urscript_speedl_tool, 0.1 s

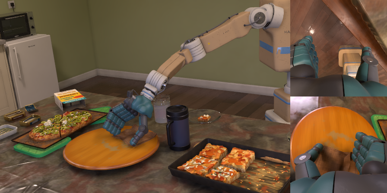R -153 654 1530, -60 69 -41, -70 -19 69, 106, tips 0 -67 180, 43 64 183, 14 64 183, -14 64 183, -43 64 183. L 1080 634 1456, 0 100 2, -99 0 -13, 156, tips 0 97 180, 43 -93 183, 14 -93 183, -14 -93 183, -43 -93 183. Camera 728, -3 31 95, 100 9 0

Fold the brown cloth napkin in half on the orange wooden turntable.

speedl(in_tool([0.034, 0.010, -0.030, 0.02, 0.01, 0.01]), a=5) # right
rq_move(81) # right
set_thumb([0.000, 0.000, 0.000]) # right
set_index([0.000, 0.010, 0.002]) # right
set_middle([0.000, 0.010, 0.002]) # right
set_ring([0.000, 0.010, 0.002]) # right
set_little([0.000, 0.000, 0.000]) # right
speedl(in_tool([0.000, 0.000, 0.000, 0.00, 0.00, 0.00]), a=5) # left
rq_move(0) # left
set_thumb([0.000, 0.000, 0.000]) # left
set_index([0.000, 0.000, 0.000]) # left
set_middle([0.000, 0.000, 0.000]) # left
set_ring([0.000, 0.000, 0.000]) # left
set_little([0.000, 0.000, 0.000]) # left
